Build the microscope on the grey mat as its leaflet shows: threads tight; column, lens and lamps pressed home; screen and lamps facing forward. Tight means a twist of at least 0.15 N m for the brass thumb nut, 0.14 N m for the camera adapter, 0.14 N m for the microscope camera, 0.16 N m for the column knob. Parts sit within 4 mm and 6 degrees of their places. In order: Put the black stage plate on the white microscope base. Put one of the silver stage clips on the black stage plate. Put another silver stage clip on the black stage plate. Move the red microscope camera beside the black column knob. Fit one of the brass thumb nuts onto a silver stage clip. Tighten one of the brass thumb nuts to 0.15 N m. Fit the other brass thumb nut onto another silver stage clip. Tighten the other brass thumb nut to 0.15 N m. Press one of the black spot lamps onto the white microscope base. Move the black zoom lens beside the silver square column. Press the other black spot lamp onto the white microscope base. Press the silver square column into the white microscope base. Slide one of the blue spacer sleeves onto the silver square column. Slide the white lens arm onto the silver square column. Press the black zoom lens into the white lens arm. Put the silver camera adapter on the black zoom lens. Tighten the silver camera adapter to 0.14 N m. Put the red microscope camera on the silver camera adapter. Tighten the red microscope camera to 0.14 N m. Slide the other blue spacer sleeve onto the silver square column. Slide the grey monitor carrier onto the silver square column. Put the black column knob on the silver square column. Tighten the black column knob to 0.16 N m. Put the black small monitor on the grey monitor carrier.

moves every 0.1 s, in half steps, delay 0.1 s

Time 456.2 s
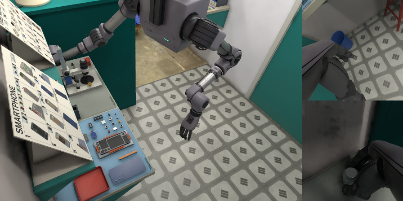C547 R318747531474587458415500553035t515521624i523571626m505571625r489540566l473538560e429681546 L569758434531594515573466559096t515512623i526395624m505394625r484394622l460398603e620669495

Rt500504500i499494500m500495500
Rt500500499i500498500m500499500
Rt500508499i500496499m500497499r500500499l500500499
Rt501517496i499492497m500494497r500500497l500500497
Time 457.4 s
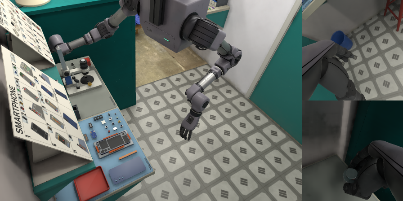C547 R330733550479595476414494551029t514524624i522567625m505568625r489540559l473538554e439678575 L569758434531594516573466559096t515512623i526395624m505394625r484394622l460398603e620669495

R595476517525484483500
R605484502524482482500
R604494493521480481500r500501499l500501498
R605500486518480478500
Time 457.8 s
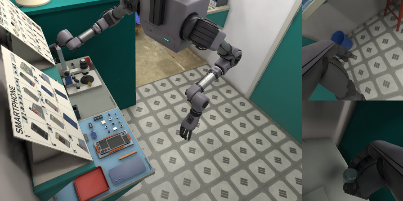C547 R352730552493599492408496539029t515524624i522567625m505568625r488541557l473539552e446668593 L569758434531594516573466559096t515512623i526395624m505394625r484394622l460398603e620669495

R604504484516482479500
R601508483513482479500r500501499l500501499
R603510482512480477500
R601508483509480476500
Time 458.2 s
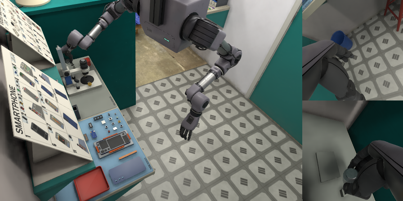C547 R375731549508600503404507526029t515524624i522567625m505568625r488542556l472540551e450661601 L569758434531594516573466559096t515512623i526395624m505394625r484394622l460398603e620669495

R602510485508482477500
R601510483503482477500
R604510480500482477500
R604508480499482475500
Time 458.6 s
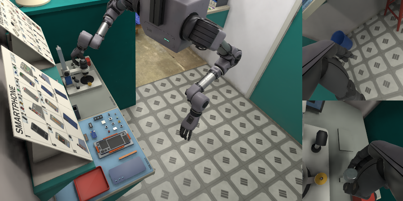C547 R398733545523597508403521513029t515524624i522567625m505568625r488543555l472540551e454657606 L569758434531594516573466559096t515512623i526395624m505394625r484394622l460398603e620669495

R603508478498480476500
R601506472493480476500
R598506467489480476500
R592504456481480479500
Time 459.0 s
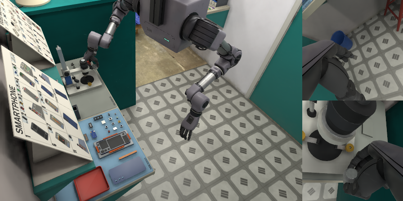C547 R421734540537592509407538497029t515524624i522567625m505568625r488543555l472540551e464661608 L569758434531594515573466559096t515512623i526395624m505394625r484394622l460398603e620669495

R586504446476480482500
R572504436471480486500
R554504425469482490500
R530506416467486498500
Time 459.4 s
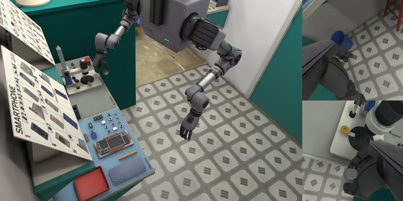C547 R437735526546589497414544476029t515524624i522567625m505568625r488543555l472540551e482673602 L570758434531594515573466559096t515512623i526395624m505394625r484394622l460398603e619669495

R512508408464488505500
R495508404464492509500
R481508403469494513500
R471508401472496516500
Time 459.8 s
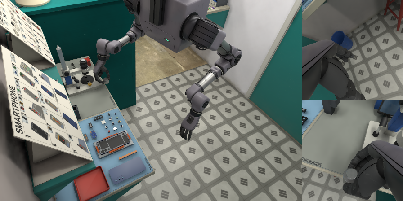C547 R437736504541588478414530459029t515524624i522567625m505568625r488543555l472540551e496689583 L569758434531594515573466559096t515512623i526395624m505394625r484394622l460398603e619669495

R468508403475498517500
R463508404476498518500
R462508402478498517500
R463510404482498517500
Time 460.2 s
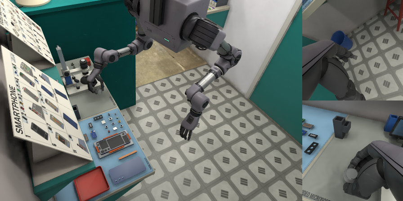C547 R429738482531587463412512454029t515524624i522567625m505568625r488543555l472540551e501698561 L569758434531594515573466559096t515512623i526395624m505394625r484394622l460398603e619669495

R466516409484498516500
R479526439490500510500
R491534475496502505500
R498524497
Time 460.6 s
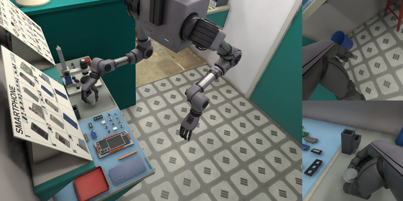C547 R424743468525586456412501452029t515524624i522567625m505568625r488543555l472540551e501701547 L569758434531594515573466559096t515512623i526395624m505394625r484394622l460398603e620669495

R500508500
hold
hold
hold
R498504501t504521494
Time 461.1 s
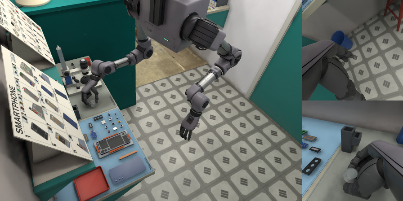C547 R424744468524586456412501453029t515524624i522567625m505568625r488543555l472540551e501701547 L569758434531594515573466559096t515512623i526395624m505394625r484394622l460398603e620669495

R500510500
R500510500
R500510500
R500508500
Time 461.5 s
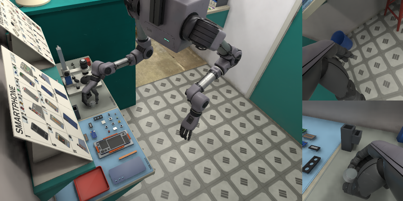C547 R424747468524586456412501453028t516524624i522567625m505567625r488543555l472540551e501701547 L569758434531594515573466559096t515512623i526395624m505394625r484394622l460398603e620669495

R500508500
R500500500
R501498502t500522494
hold
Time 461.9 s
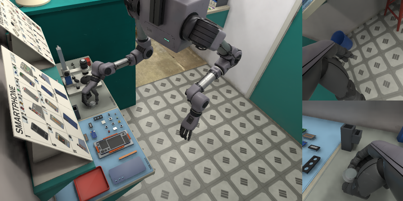C547 R424747468524586456412501453028t517524624i522567625m505567625r488543555l472540551e501701547 L569758434531594515573466559096t515512623i526395624m505394625r484394622l460398603e620669495

hold
hold
hold
Rt501516496i499491498m500493498
R499498503t500506499i500497499m500498499
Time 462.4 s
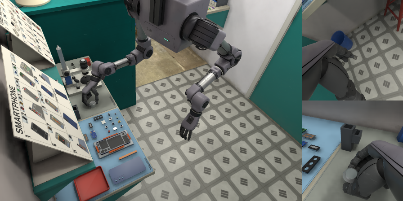C547 R424746468524586456412501453029t516524624i522567625m505567625r488543555l472540551e501701547 L569758434531594515573466559096t515512623i526395624m505394625r484394622l460398603e620669495

Rt500499500i500501500m500501500
hold
R500498500t500499500i500501500
R498494501i500501500m500501500
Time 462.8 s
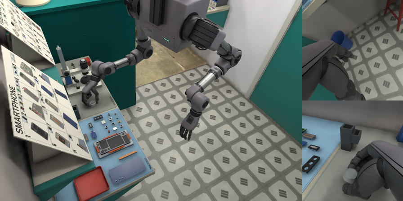C547 R424746468524586456412501453032t515522624i522569626m505569625r488543555l472540551e501701547 L569758434531594515573466559096t515512623i526395624m505394625r484394622l460398603e620669495

R496490505t500498500i500503500m500503500
R495486507t500494500i501508500m500508500r500499503l500499502
R494480510t500492500i501510500m500509500r500499505l500499504
R495478512t500494500r500499505l500499505
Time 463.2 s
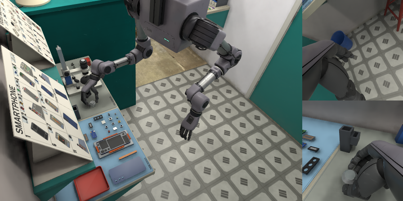C547 R423744470524586456412501453041t515518624i523574626m505574625r488542557l472540552e499701549 L569758434531594515573466559096t515512623i526395624m505394625r484394622l460398603e620669495

R497486506r500499506l500499505
Rr500499505l500499504
R500500500r500499505l500499504
hold
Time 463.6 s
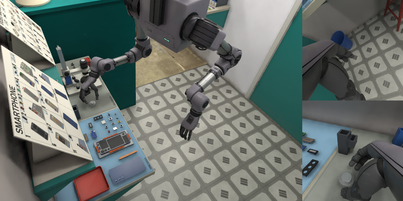C547 R422741471524586456412501453051t515514624i523580626m505579625r489541564l473538558e499701551 L569758434531594515573466559096t515512623i526395624m505394625r484394622l460398603e620669495

hold
hold
R499488498502494503500i500501500m500501500
R501476497504486507500
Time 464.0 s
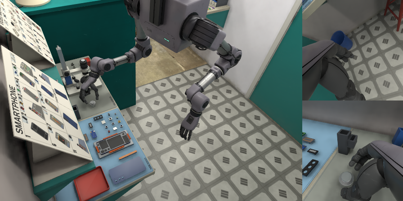C547 R422740471524587457413500451051t515514624i523580626m505579625r489540566l473538560e498701551 L569758434531594515573466559096t515512623i526395624m505394625r484394622l460398603e620669495

R501478495508478509500
R501486495510472513500
R501492495510470513500
R502496496510470513500
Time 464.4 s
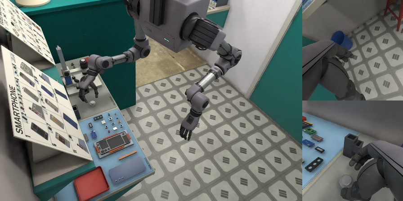C547 R423737470523592467424497435052t515514624i524580626m505580625r489540566l473538560e495702549 L569758434531594515573466559096t515512623i526395624m505394625r484394622l460398603e620669495

R502498496508470514500
R502500496508472514500
R501500497509470516500
R501498497509470516500
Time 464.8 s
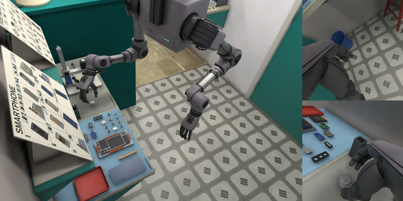C547 R423737470519596478441494420052t515514624i524580626m505580625r489540566l473538560e492702547 L569758434531594515573466559096t515512623i526395624m505394625r484394622l460398603e620669495

R502496496508470514500
R504492495508470514500
R503488494508470514500
R503488494509470511500
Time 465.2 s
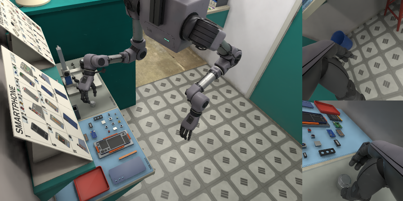C547 R423736469512599488462494408052t515514624i524580626m505580625r489540566l473538560e490703544 L569758434531594515573466559096t515512623i526395624m505394625r484394622l460398603e620669495

R503486494509470511500
R503486494510470513500
R505492493510468513500
R503498494509470511500
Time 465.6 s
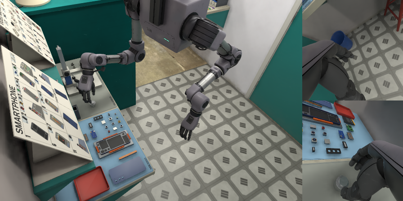C547 R424733468504600497485498401052t515514624i524580626m505580625r489540566l473538560e488703538 L569758434531594515573466559096t515512623i526395624m505394625r484394622l460398603e620669495

R502508496505476509500
R501516497503484505500
R502514499
hold
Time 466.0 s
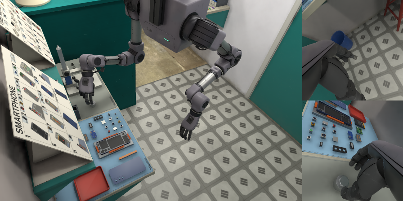C547 R424735468500600500497500400052t515514624i524580626m505580625r489540566l473538560e487703536 L569758434531594515573466559096t515512623i526395624m505394625r484394622l460398603e620669495

hold
hold
R499520503
R499538503
R500542504
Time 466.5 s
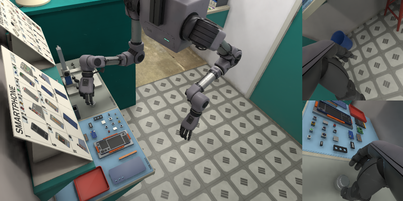C547 R424738468500600500497500400052t515514624i524580626m505580625r489540566l473538560e487703537 L569758434531594515573466559096t515512623i526395624m505394625r484394622l460398603e620669495

R499536503t500502500i500498500m500498500
R499528503499500498500t500505500i500495500m500495500
R499522503t500505500
Rt500505500i499495500m500495500
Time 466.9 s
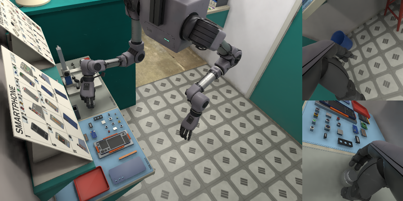C547 R424746469501600500497500400046t515516624i523577626m505577625r489540566l473538560e487703539 L569758434531594515573466559096t515512623i526395624m505394625r484394622l460398603e620669495

R500504500t500504500i499494500m500495500
Rt500504500i499494500m500495500
Rt500504500i499494500m500495500
Rt500504500i499494500m500495500
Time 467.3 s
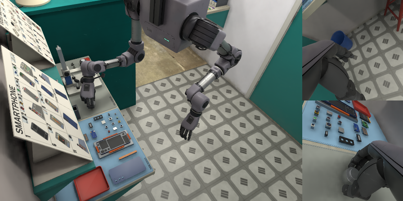C547 R424747469501600500497500400035t515521624i523571626m505571625r489540566l473538560e487703539 L569758434531594515573466559096t515512623i526395624m505394625r484394622l460398603e620669495

Rt500504500i499494500m500495500
Rt500501500i500498500m500499500
Rt501509498i500495498m500497498r500500499l500500499
R500496500t501518495i499492497m500494497r500500497l500500497
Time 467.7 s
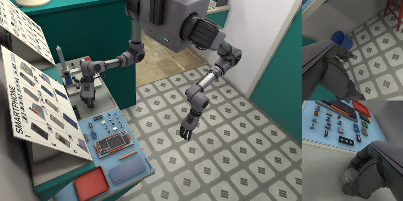C547 R424747469501600500497500400031t515522625i522568626m505568625r489540566l473538559e487703539 L569758434531594515573466559096t515512623i526395624m505394625r484394622l460398603e620669495

R500478500t502523493i499489496m500491496
R499458498500498500500r500500497
R496450498503488501500t502521494i499487497m500490497r500500497l500500498
R492450498503476501500l500500498
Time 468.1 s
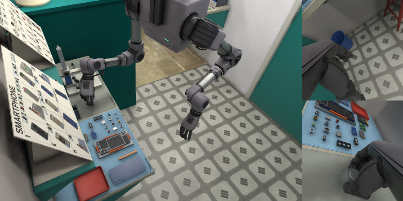C547 R424739469500600500501500400029t515525624i522568625m505568625r489540562l473538556e485703538 L570758434531594516573466559096t515512623i526395624m505394625r484394622l460398603e620669495

R489454497503470501500r500500497l500500498
R487458498503468501500r500501497l500500498
R489456497504466500500
R487450498504468500500r500501497l500501498
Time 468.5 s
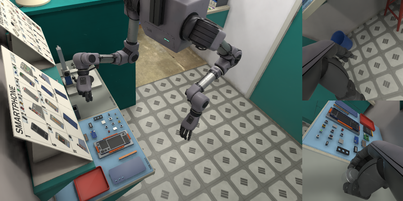C547 R421729468499600503524503403028t515524624i522568626m505568625r488541558l473538554e475702535 L569758434531594516573466559096t515512623i526395624m505394625r484394622l460398603e620669495

R487450498502468499500
R487454498502468499500
R488466500502476499500r500501499l500501498
R493476500502484499500
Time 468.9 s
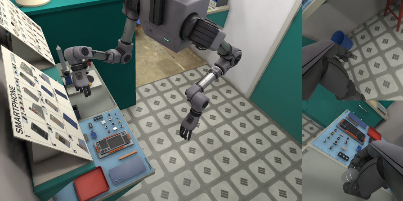C547 R418720468498600504545504411028t515524624i522567626m505568625r488542556l473539552e464700532 L569758434531594515573466559096t515512623i526395624m505394625r484394622l460398603e620669495

R497488502
R498496501500498500500
hold
hold
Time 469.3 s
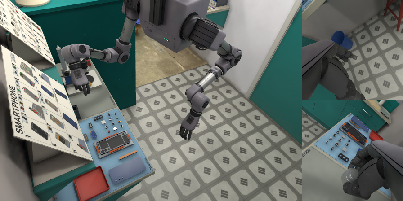C547 R418718468498600504548505413028t515524624i522567626m505568625r488542556l472540551e462699531 L569758434531594515573466559096t515512623i526395624m505394625r484394622l460398603e620669495

B498499499
B491495498
R501500502 B482489496
B473483493
B465478490
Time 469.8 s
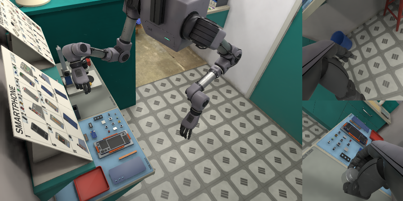C547 R419718475498600504547505412028t515524624i522567626m505568625r488542556l472540551e465699540 L570758439531594515574466558096t515512623i526395624m505394625r484394622l460398603e622669502

B457474488
B450471487
B447469486
B444466485
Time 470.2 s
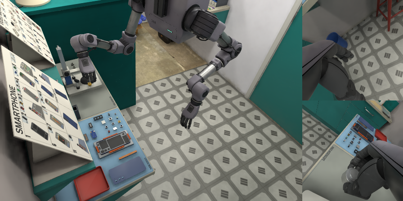C547 R425718501498600504544505410028t515524624i522567626m505568625r488542556l472540551e473699566 L574758460532594514576466556096t515512623i526395624m505394625r484394622l460398603e628669522

B444466485
B443466485
B446468486
B451471487
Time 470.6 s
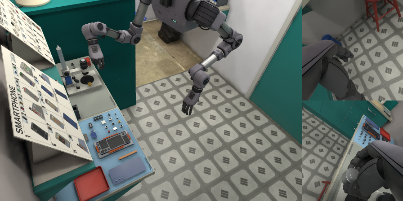C547 R433718534498600504540505408028t515524624i522567626m505568625r488542556l472540551e484700596 L581758487532594513578466552096t515512623i526395624m505394625r484394622l460398603e637669545

B456473488
B462477490
B470482492
B479487494
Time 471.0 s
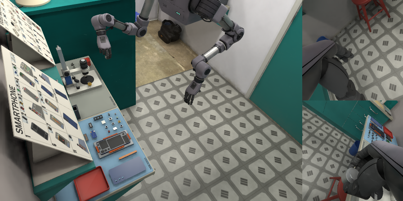C547 R440718559498600504537505407028t515524624i522567626m505568625r488542556l472540551e493700617 L586758506533594512580466549096t515512623i526395624m505394625r484394622l460398603e644669561

B488493497
hold
hold
hold
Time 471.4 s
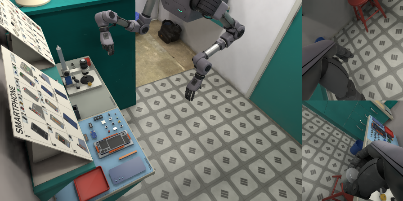C547 R442718564498600504536504407028t515524624i522567626m505568625r488542556l472540551e494700621 L587758510533594511580466549096t515512623i526395624m505394625r484394622l460398603e645669564

hold
hold
hold
hold
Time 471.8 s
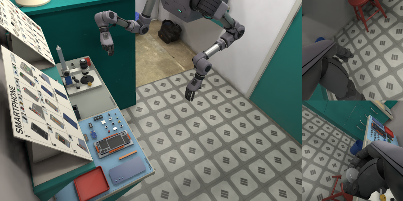C547 R442718564498600504536505407028t515524624i522567626m505568625r488542556l472540551e494700620 L587758510533594511580466549096t515512623i526395624m505394625r484394622l460398603e645669564

R489484488498498501500
R473468474494496501500
R453460451490494503500
R439464438489492504500
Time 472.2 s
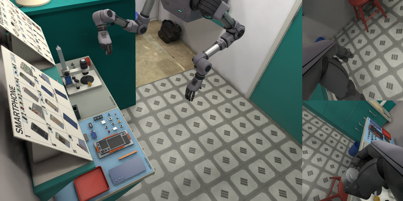C547 R436713558497600500539501408028t515524624i522567626m505568625r488542556l472540551e488697615 L587758510533594511580466549096t515512623i526395624m505394625r484394622l460398603e645669564

R434464429487490505500
R432462426487488505500
R433460428491486505500
R436458428495484503500
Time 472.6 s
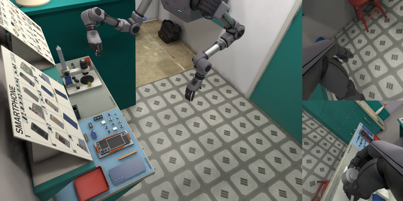C547 R421705542495600492547495412028t515524624i522567626m505568625r488542556l472540551e475688601 L587758510533594511580466549096t515512623i526395624m505394625r484394622l460398603e645669564

R436456428498480501500
R437454430503478498500
R451462434510476497500
R465472439513474499500
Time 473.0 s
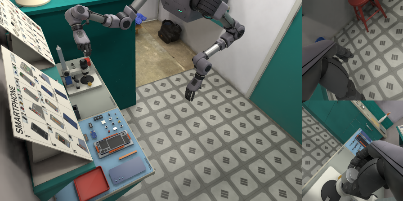C547 R409696527498600494561496421028t515524624i522567626m505568625r488542556l472540551e460667583 L587758510533594511580466549096t515512623i526395624m505394625r484394622l460398603e645669564

R479492455512480500500
R492520477505490501500
R500532496
hold
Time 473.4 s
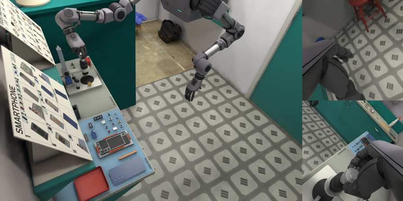C547 R406698521499600499568500427028t515524624i522567626m505568625r488542556l472540551e457653576 L587758510533594511580466549096t515512623i526395624m505394625r484394622l460398603e645669564

hold
hold
R500502500
hold
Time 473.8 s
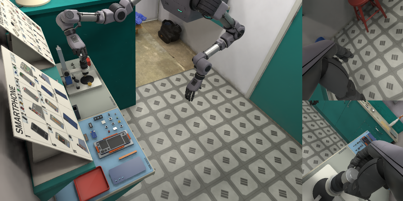C547 R406699521498600499568500427028t515524624i522567626m505568625r488542556l472540551e457654576 L587758510533594511580466549096t515512623i526395624m505394625r484394622l460398603e645669564

hold
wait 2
R499500498
hold
hold
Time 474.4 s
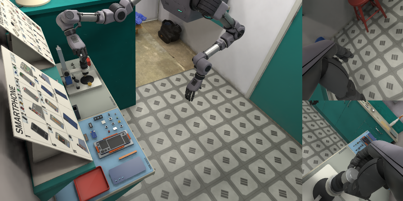C547 R406699521499600499568500427028t515524624i522567626m505568625r488542556l472540551e457653576 L587758510533594511580466549096t515512623i526395624m505394625r484394622l460398603e645669564

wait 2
Lr500502500
Lr502520501l502508504
Lr504552487l508536505
Lr505562457l512560485
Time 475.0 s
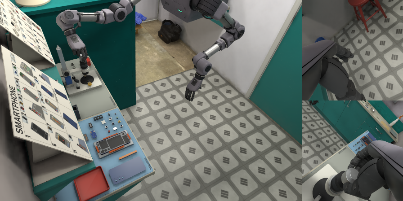C547 R406699521498600499568500427028t515524624i522567626m505568625r488542556l472540551e457653576 L587758510533594511580466549096t515512623i526395624m505394625r485406623l461402606e645669564

Lr503543447l511554458
Lr501516459l505529454
Ll501506472
Lr500500494l500499490
